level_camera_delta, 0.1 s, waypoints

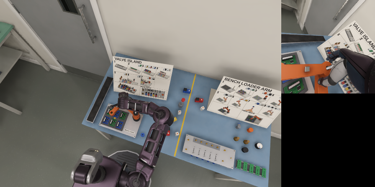R -159 1111 444, 1 100 -6, -19 6 98, 57, tips 13 4 104, 20 74 106, 5 74 105, -8 33 53, -18 33 47. Base. Camera 2076, -3 91 41, 100 3 0

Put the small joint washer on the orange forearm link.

R500444500500499500499t500501500i499501500m500501500r500500502l500501502 B500500500
